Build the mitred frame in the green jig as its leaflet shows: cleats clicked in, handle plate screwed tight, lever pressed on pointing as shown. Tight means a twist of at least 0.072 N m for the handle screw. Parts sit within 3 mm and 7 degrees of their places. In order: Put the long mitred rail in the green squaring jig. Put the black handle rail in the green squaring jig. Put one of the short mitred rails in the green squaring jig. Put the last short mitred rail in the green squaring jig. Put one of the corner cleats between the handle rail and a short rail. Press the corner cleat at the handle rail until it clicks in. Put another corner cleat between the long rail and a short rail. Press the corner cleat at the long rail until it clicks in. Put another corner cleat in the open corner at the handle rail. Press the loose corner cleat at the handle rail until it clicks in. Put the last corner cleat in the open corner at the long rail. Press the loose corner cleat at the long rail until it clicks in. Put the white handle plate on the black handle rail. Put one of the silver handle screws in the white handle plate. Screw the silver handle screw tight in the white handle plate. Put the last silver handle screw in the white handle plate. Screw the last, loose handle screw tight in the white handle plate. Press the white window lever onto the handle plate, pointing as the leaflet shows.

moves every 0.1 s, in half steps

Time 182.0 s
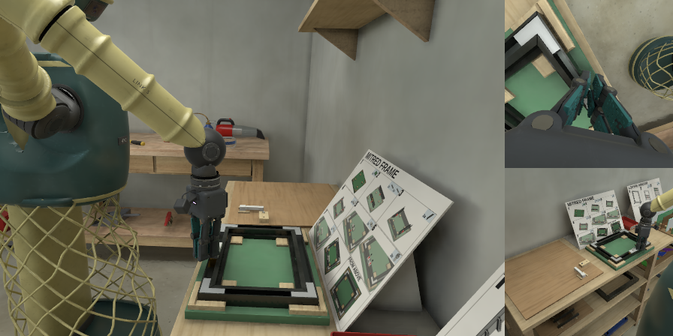C514 R477591416500600500435500576008e390457385

hold
hold
R502500500500484500500
R508500495500444500500
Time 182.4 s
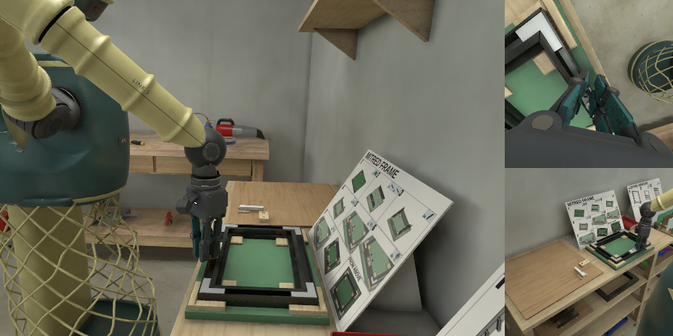C514 R478591416500600500427500569014e390457385

R513498491500410500500e487542469
R517498492500396500500e489546469
R518502496500396500500e496542476
R518500502500396500500e498536480
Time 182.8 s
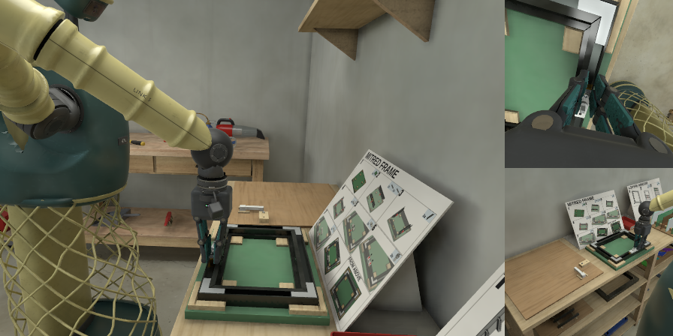C514 R481591415500600500400500508014e388466379

R516500505500396500500e503532484
R515502507500396500500e505528488
R513504509500402500486e505526490
R509504507500436498500
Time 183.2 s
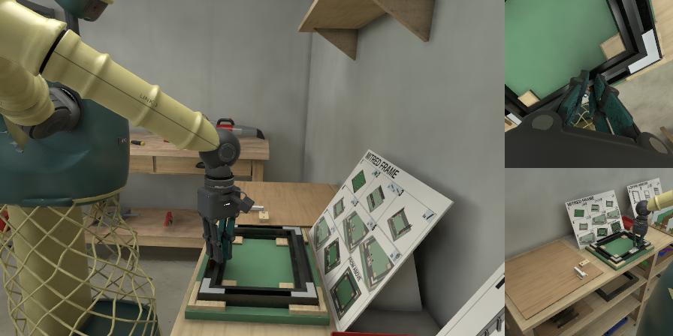C514 R484591416499600500424500435012e389472376

R502504504500476498500
hold
R498502500500506500500
R494502497500542500500
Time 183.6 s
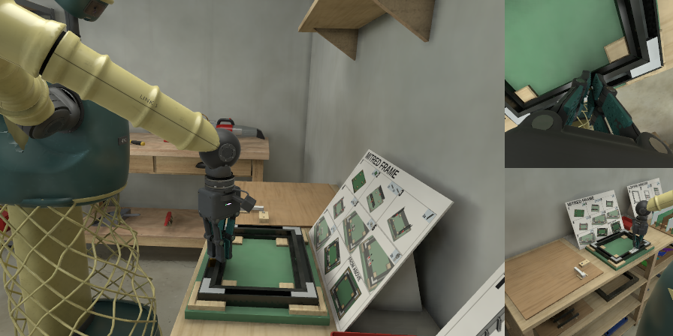C514 R485591416500600500430500429007e389473376

R487502493500582500500e497480508
R483502493498600500500e495478508
R482502496498606500500e497472512
R482502500500606502500e502466518
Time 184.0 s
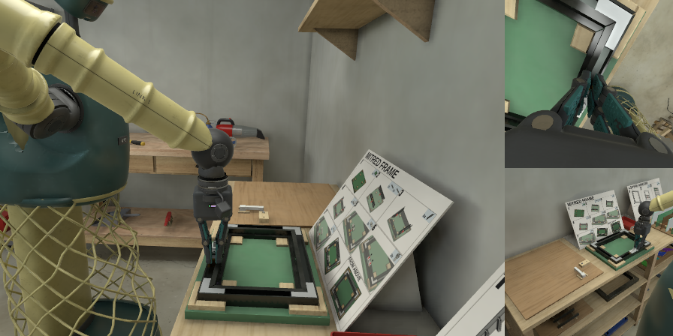C514 R482591415501600500401501490008e387468377

R482502504500606502500e506462524
R483502508498604502500e510458527
R485502509498602502500e517456531
R489502509500584502514e516462529
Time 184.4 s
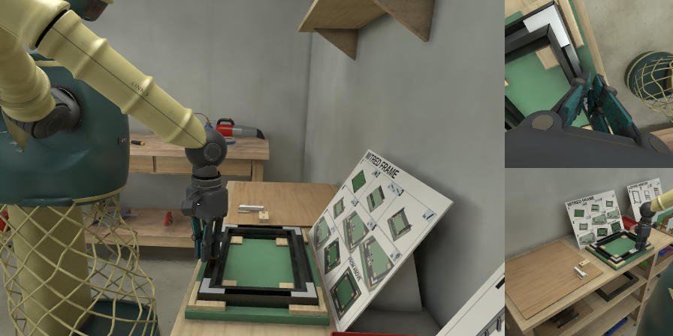C514 R478591416501600500428501569008e389460383

R494502504500542502506e509482515
hold
hold
R502502500500480500500
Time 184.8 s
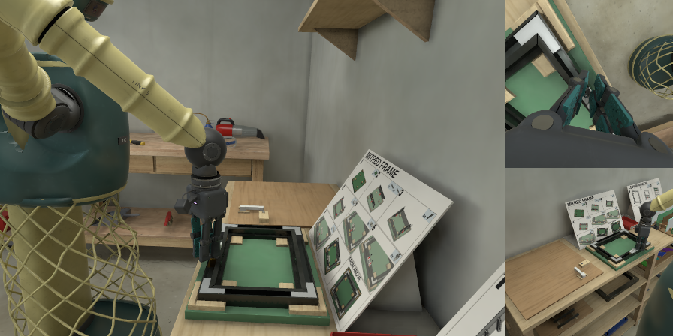C514 R477591416500600500435500576014e390458384

R508500495500438500500
R513500493498406500500e490538473
R517500492498396500500e492544473
R518500496500396500500e494538476
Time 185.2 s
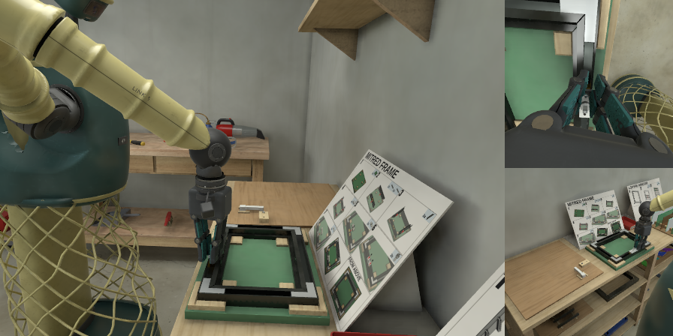C514 R481591415500600500401500516014e388465379

R516500501500396500500e500534482
R516500505500396500500e503530486
R517500509500396500500e507528489
R513502509500404500486e507524491
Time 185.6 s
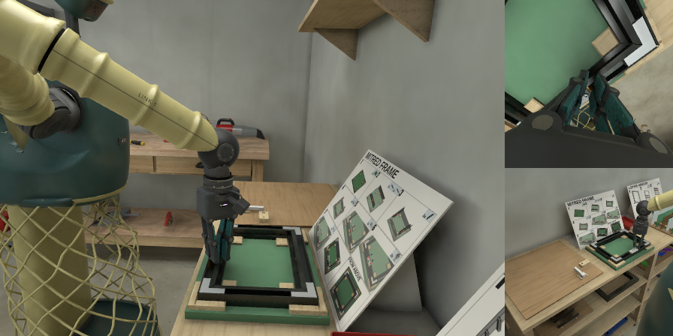C514 R484591416499600500419499441014e389472376

R507502507500440498500
hold
hold
R498502500500508500500
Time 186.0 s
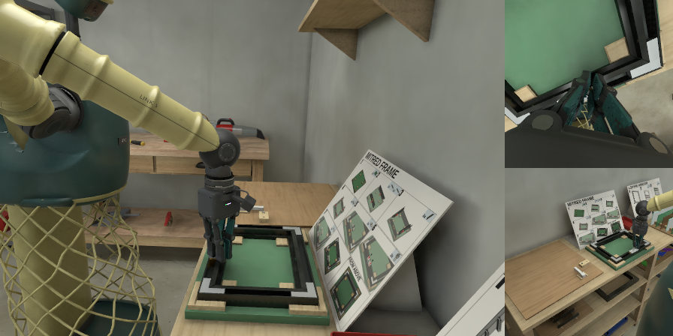C514 R485591416500600500430500428007e389473375

R494502497500544500500
R487502493500584500500e495482506
R483502493500602500500e495478508
R482502496498606500500e499472514
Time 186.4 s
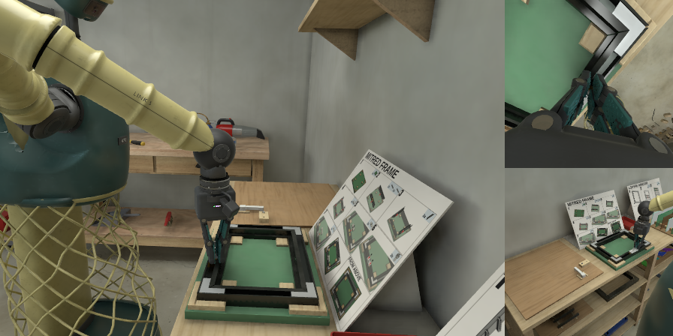C514 R482591415500600501404501472008e388470376

R482502500498606502500e504466518
R484502503500602502500e506464522
R485502507500600500500e510460527
R487502509498598500500e513460529
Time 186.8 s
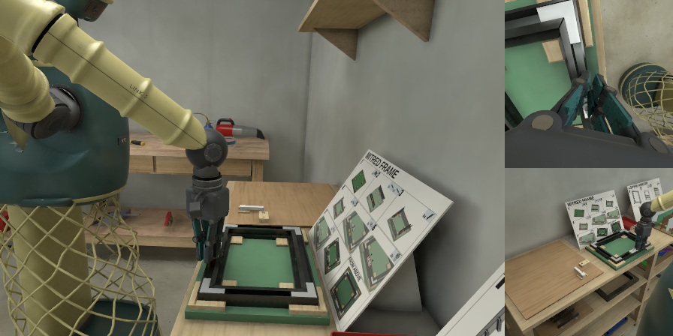C514 R478591416501600500417501556008e388462381

R491502509500582502500
R497502506500540502500
R500502502500512502500
hold
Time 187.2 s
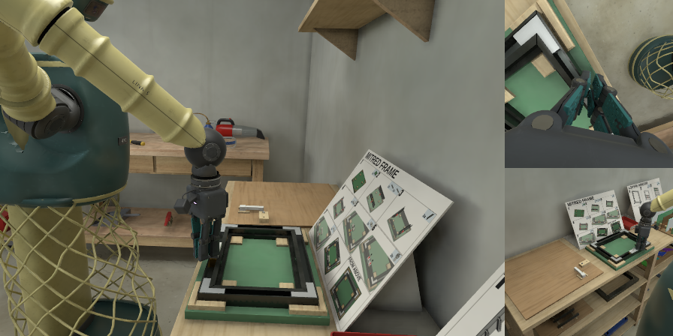C514 R477591417500600500436500577008e390458384

hold
R500500500
hold
hold
hold
R500500500500500500500
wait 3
R500500502500500500514
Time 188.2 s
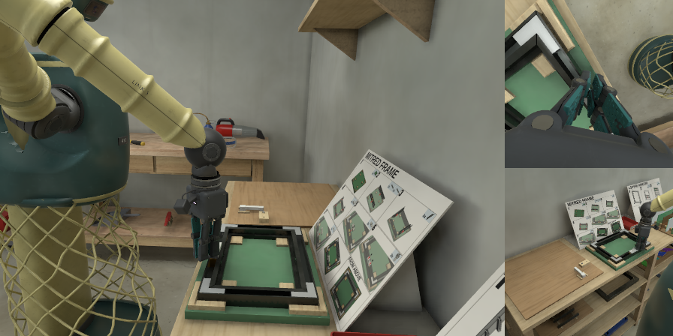C514 R477591417500600500436500577007e390458384

R500500502500500500506
hold
hold
R500498500
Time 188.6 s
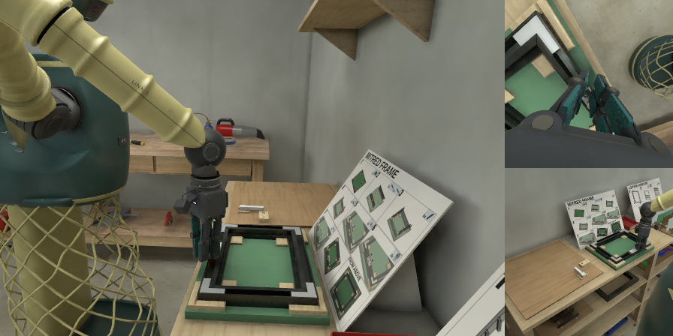C514 R477591417500600500436500577014e390458384

R500494502
R500488502498494500500
R504488500498462500500
R512492495500426500486e488532475
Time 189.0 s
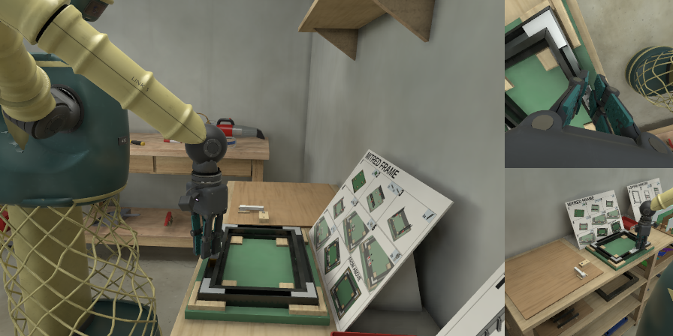C514 R478589416500600500422500562014e389458384

R522496496500408500500e493544470
R528500498500400500500e504540480
R524502504500398500500e507536483
R515500509500404500500e503530486
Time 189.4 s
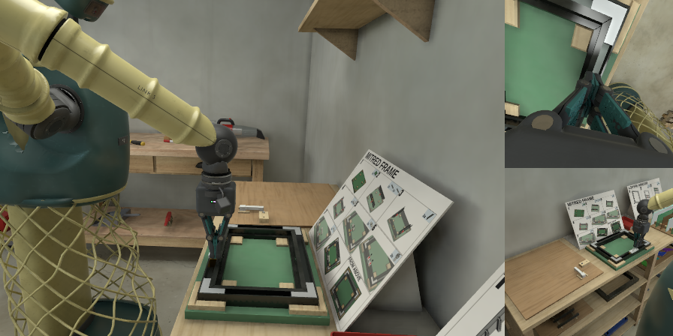C514 R483589416500600500400500500000e389467379

R506498505500440500500e501518490
hold
R500504502
R500510502
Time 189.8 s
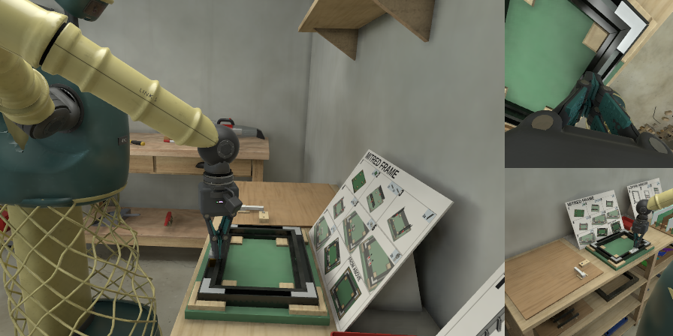C514 R484590416500600500403500474000e389469377

R500512502
R498514502500500498500
R498518502
R498524500
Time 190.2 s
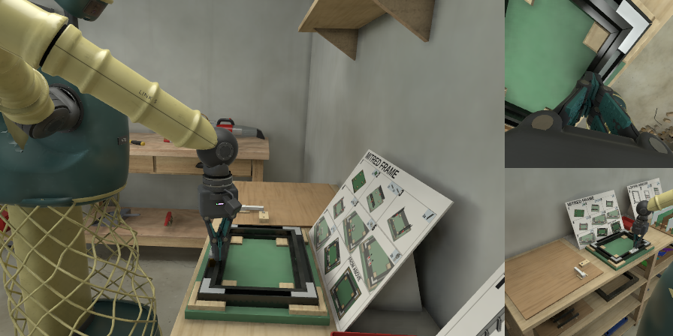C514 R484591416501600500403501474000e390469377

hold
R498524500
hold
hold
R498534500498500500500
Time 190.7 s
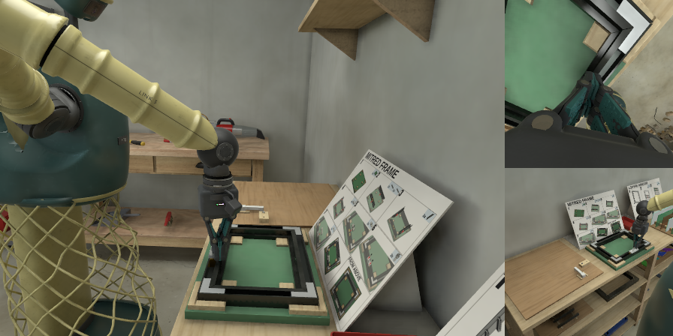C514 R484591416500600500404500474000e390470377

R498544500498504500500
R496544498498518500500
R494544499498534500500e512504505
R492544497498546500500e512502505
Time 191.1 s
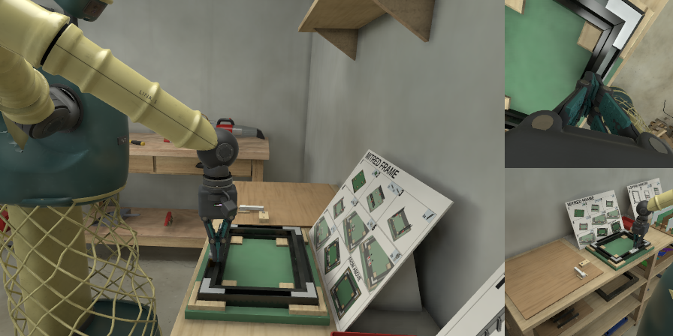C514 R483591416500600500401500490000e390469378

R490544497498550498500e515496509
R490544499496548498500e517490513
R492544499496544500500e519494512
R494544499498534502500
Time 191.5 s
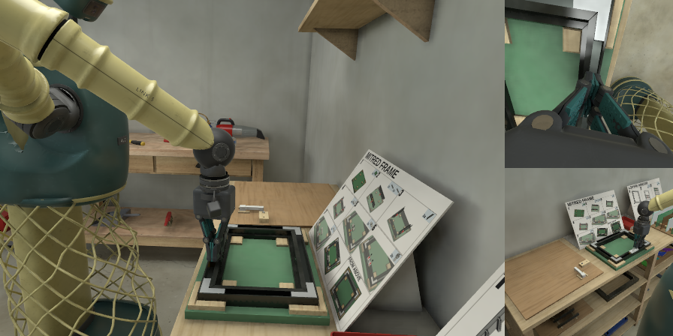C514 R482591416501600500402500522000e390467379

R494544501498522502500
hold
R496544500496506500500
hold
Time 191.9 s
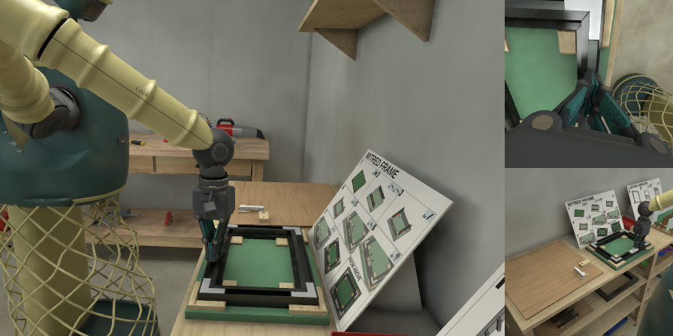C514 R482591416501600500404501528000e390466380

hold
R496530500498506502500
R496518500498510502500
R496508500498510502500
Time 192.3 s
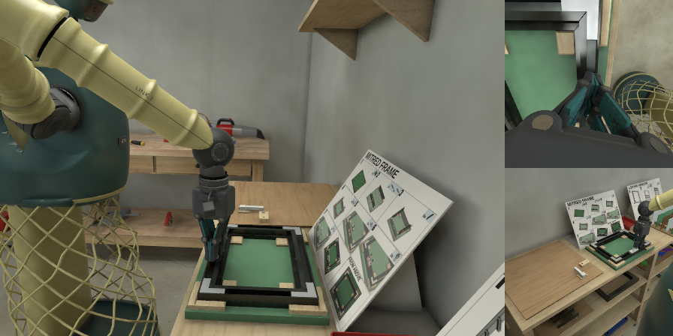C514 R482591416500600501405500532000e389465380

R496498500
R496488500498504500500
R498476502e490490501
R503460508e490486503
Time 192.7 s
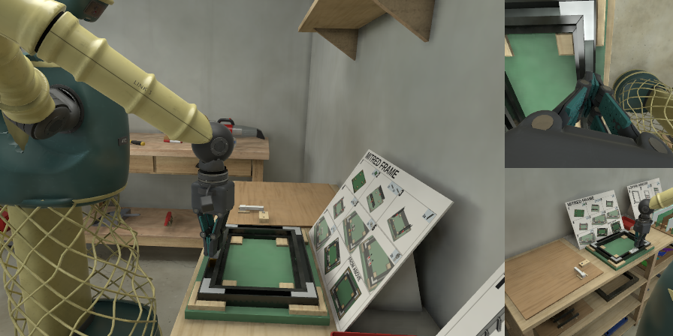C514 R481588416500600500406500534000e388463380

R506454520e495482508
R514468543500492500500e518480519
R522488568500482500514e542484527
R526498588500462500507e559490533
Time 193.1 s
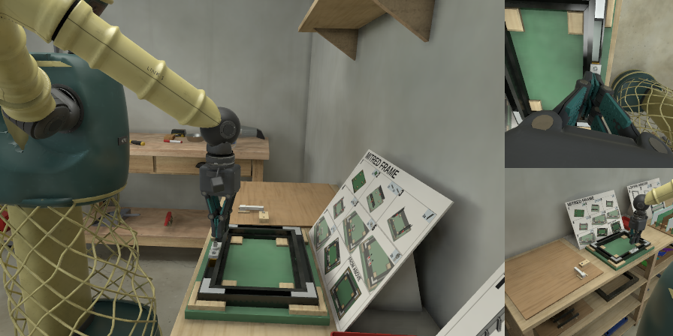C514 R485581427500600500403500524006e391459384

R529502600500442500509e565498535
R529502604500432500500e569504534
R529502604500430500500e567506534
R529502604502428500500e565508537
